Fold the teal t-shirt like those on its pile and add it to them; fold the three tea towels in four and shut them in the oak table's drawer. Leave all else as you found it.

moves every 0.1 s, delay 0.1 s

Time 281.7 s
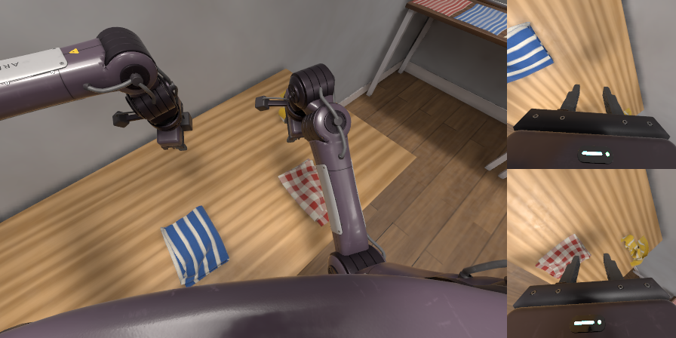C558 R525625357496594534489465593045e551622265 L453625349496594534489466593043e397546284 E494557

B513476507
B516470509
B519464511
B522459513
B525454514
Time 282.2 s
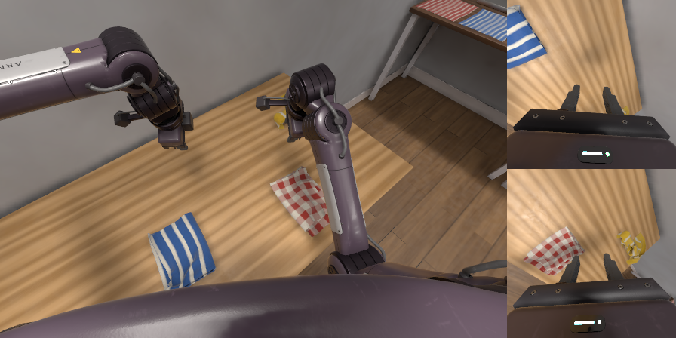C558 R525625357496594534489466593045e553622267 L453625349496594534489466593043e399546285 E494557

B527450515
B529446516
B531443517
B532441518
B532440519
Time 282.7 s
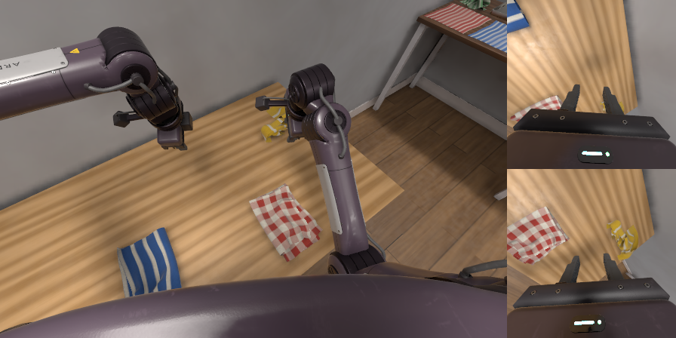C558 R525625357496594534489466593045e554622268 L453625349496594534489466593043e399546285 E494557

B533439519
B533439518
B532440518
B531442517
B530445517
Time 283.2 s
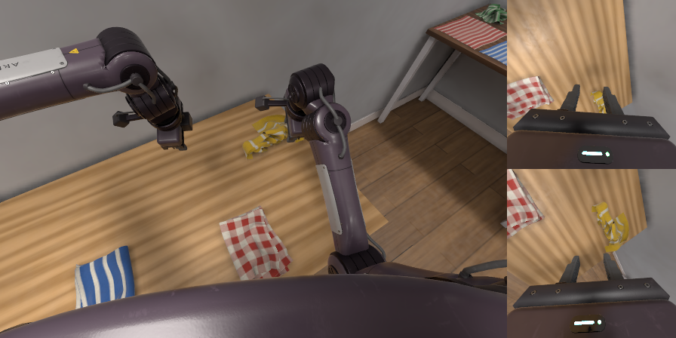C558 R524625357496594534489466593045e553622267 L453625349496594534489466593043e399546285 E494557

B528449516
B526452515
B523457513
B521462511
B517467510
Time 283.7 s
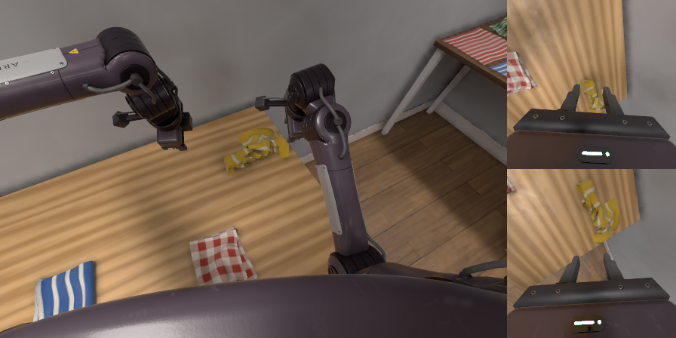C558 R524625357496594534489466593045e550622265 L453625349496594534489466593043e396546283 E494557

B514473508
B510480506
B507487504
hold
hold
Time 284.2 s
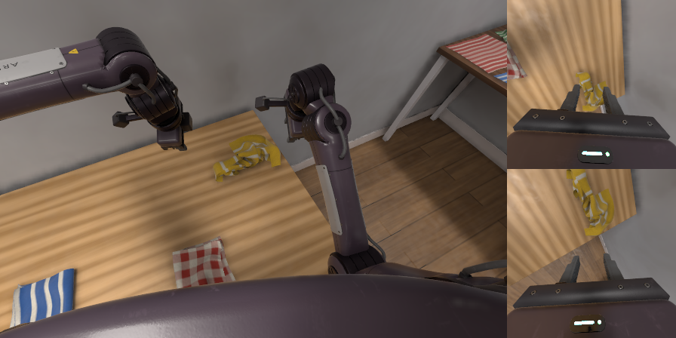C558 R524625356496594534489466593045e550622264 L452625348496594534489466593043e395546283 E494557

hold
hold
hold
hold
hold
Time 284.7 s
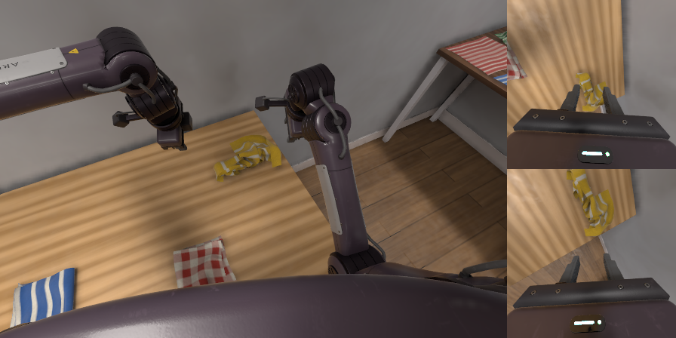C558 R525625357496594534489465593045e551622265 L453625349496594534489466593043e397546284 E494557

hold
hold
hold
hold
R501502499 L501501499
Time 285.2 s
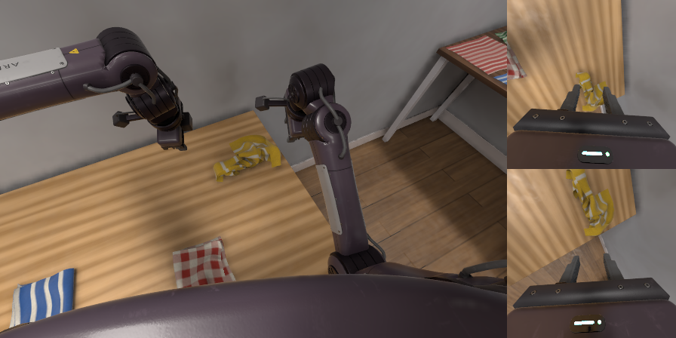C558 R525625357496594534489465593045e551622265 L453625349496594534489466593043e397546284 E494557

R501506499e499506502 L501506499e502508501
R501512499e499513503 L501513499e502515501
R501518499e499518503 L501518499e501519501
R500522499e500520501 L500522499e501522501
R500525499e501521500 L500524499e501524501
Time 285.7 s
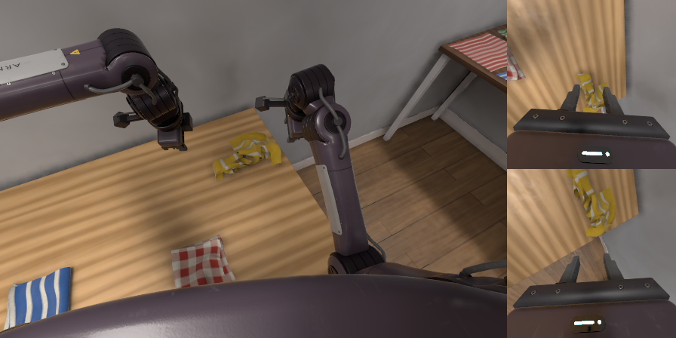C558 R525626357496594534489466593045e551623265 L453626349496594534489466593043e397548284 E494557

R501524499e501520501 L501523499e502523501
R501521499e500520501 L501520499e502521501
R501519499e499519502 L501519499e501520501
R500517499e499519503 L501517499e501520501
R500518499e499519503 L500518498e501520501
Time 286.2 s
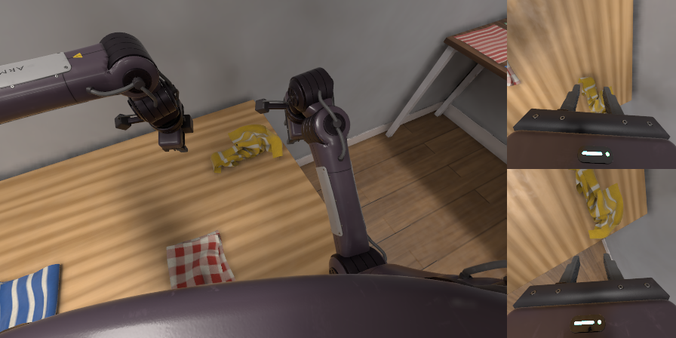C558 R525627357496594534489466593045e551623264 L453627349496594534489466593043e397548284 E494557

R501519499e500519502 L500519498e501520501
R501519498e500519502 L501519499e502520501
R500519498e500519502 L501519499e502521502
R500519499e499519502 L501518499e501521501
R501518499e499519503 L500518499e501520501
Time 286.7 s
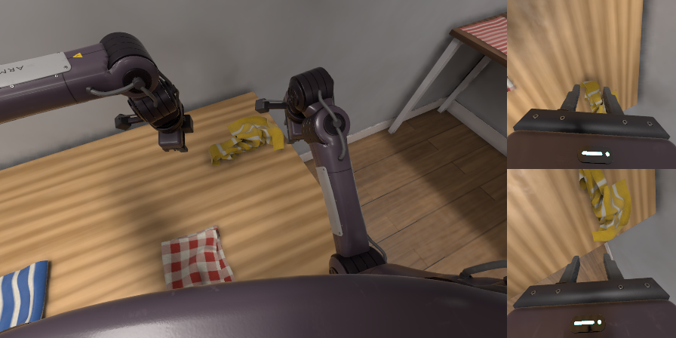C558 R524627357496594534489466593045e551622264 L453627349496594534489466593043e397547284 E494557

R501519499e499519503 L500519499e501520501
R501519499e499519502 L501519499e501521501
R500516499e499518504 L501516499e501519501
R500510499e498515505 L501510499e501514501
Re498507504 Le501507501
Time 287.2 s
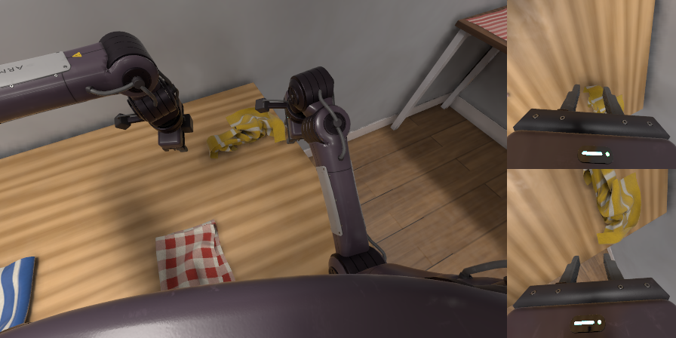C558 R524626357496594534489466593045e551622265 L453626349496594534489466593043e397547284 E494557

hold
hold
hold
hold
R501501501500501500500 L502501502500498499500
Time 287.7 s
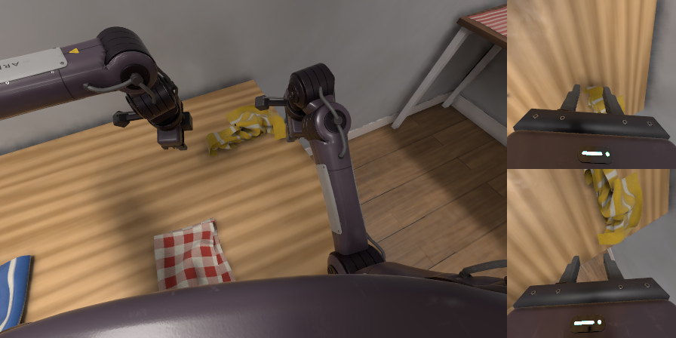C558 R524625357496594534489465593045e550622265 L453625349496594534489466593043e397546284 E494557

R500502502499502500500 L504502505500496498500
R500503504497503500500 L507503510500493496500
R499503507497505501500 L510504516500490495500
R498504509496506501500 L513505520500488494500
R498506510495507501500 L514506522500486492500
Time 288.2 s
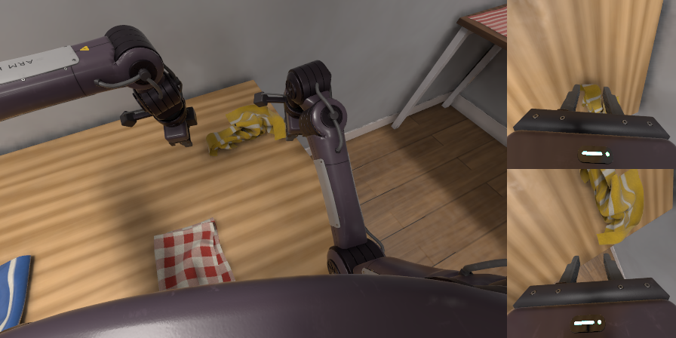C558 R524627360498595530495469595045e550620270 L456627355498594533475467591043e402548288 E494557

R499506511495507501500 L514506523500485492500
R499505510495507501500 L514506523500485492500
R499505510495507501500 L515506523501485492500
R498506510496507501500 L515506523501485492500
R498506511496507501500 L514506522500486492500
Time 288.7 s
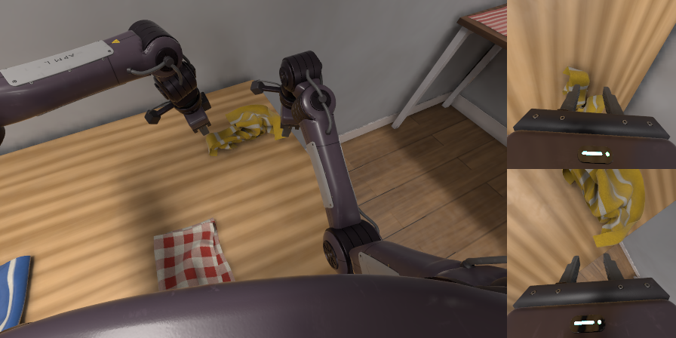C558 R523630366500598521509480597045e548616278 L464631369503594534445474579043e412554294 E494557

R498505511495507500500 L514506522500486492500
R498505510495507500500 L515506523501485492500
R498505510496507501500 L514506523500485492500
R498505510496507501500 L514505523500485492500
R498506510495507501500 L515505523501485492500
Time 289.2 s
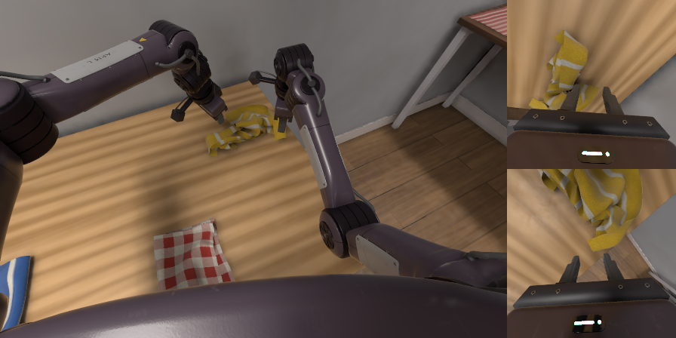C558 R522633372501599512521488597045e546611284 L471634381508594534424483563043e422558298 E494557

R499506510495507501500 L514507522501486492500
R499505510495507501500 L514506522500486492500
R498504510496507501500 L513505520500487493500
R498504508497506501500 L511504516500489495500
R499502504498504500500 L507502511501492496500
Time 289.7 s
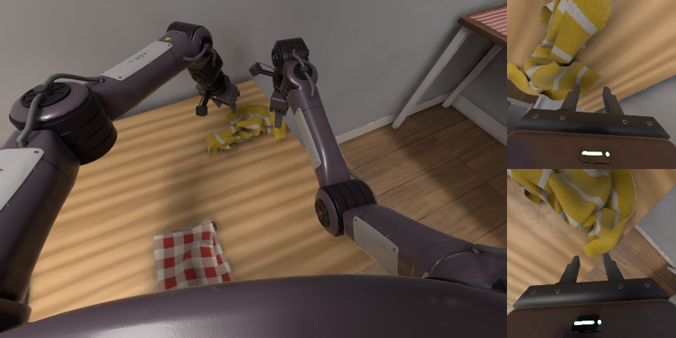C558 R520637379500600502536498593045e543603292 L479639395512592537407497537043e445562301 E494557

R500500502499502500500 L504500504501495497500
L500499499
R499499499
hold
hold
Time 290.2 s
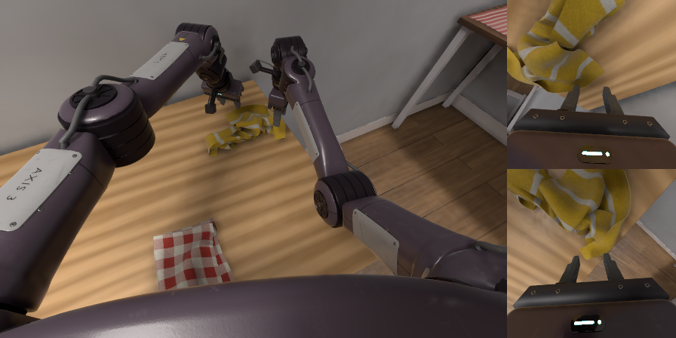C558 R520638380500600500538500592045e543601294 L481639399513591538405500532043e452562301 E494557

hold
hold
R500500498500499500500 L499499495500501500500
R499501499500497500500 L500500495500502500500
R499503499500493500500 L501501494500505500500
R499504499501490500500 L501504494500508501500
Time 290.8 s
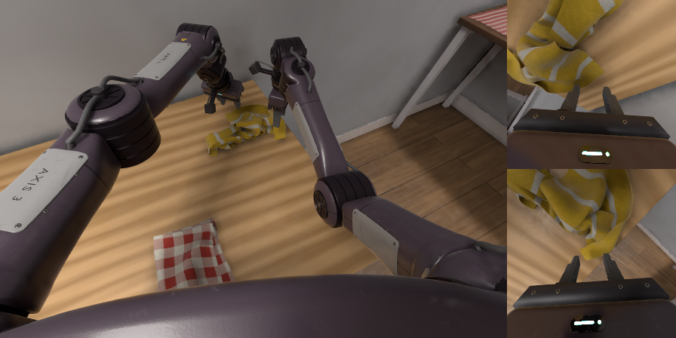C558 R520639380500600500533500594045e542601293 L481640399514592538407500536043e455562300 E494557

R499507499501488500500 L501506494500510501500
R499509499501487500500e500499501 L502507494499512500500e506506498
R499511499501486500500 L500507495499512500500e504504498
R499511499501487500500 L500512492498514501500e499506498
R500515498500490499500 L499516491499509500500e497511499
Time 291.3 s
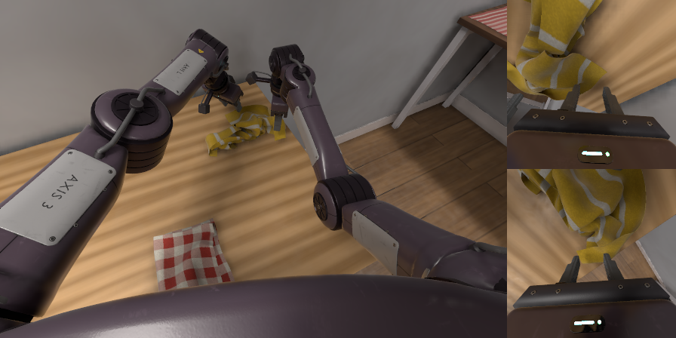C558 R519644380500600501511499599045e542602293 L482644399520592534415499553043e459563299 E494557

R500514500501494500500 L498512495500504500500e500511498
R500514499 L498513495500502500500
R500513498 L499512494
R500509498 L499507496
R500505498 L500504495e498503500
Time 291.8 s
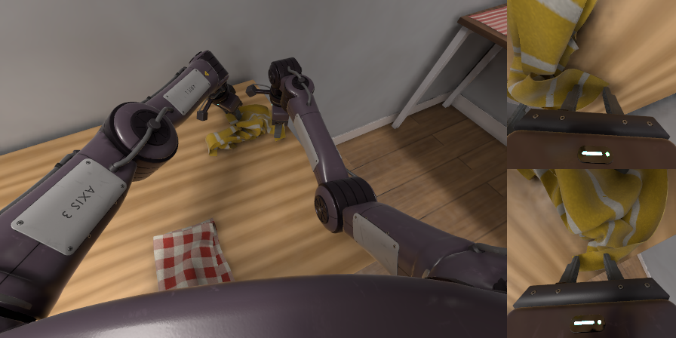C558 R519652381500600502503498600045e543603291 L482652398523592531419500558043e459569298 E494557

R500502498500500500497
hold
hold
hold
hold
